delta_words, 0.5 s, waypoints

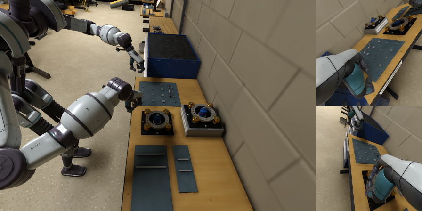R -88 632 664, 1 100 1, 54 -1 84, 0, tips 24 43 133, 27 70 135, 9 55 81. L -117 650 1124, 0 100 0, -93 0 37, 9, tips 24 -37 133, 27 -79 135, 8 -54 93. Base. Camera 1554, 6 66 75, 100 -8 0

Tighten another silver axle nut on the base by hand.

R right 9 down 2 away 9 ccw 18t501503499i501496498m500500500 L right 0 close 1t500501500i500500500m500500500 B500500500
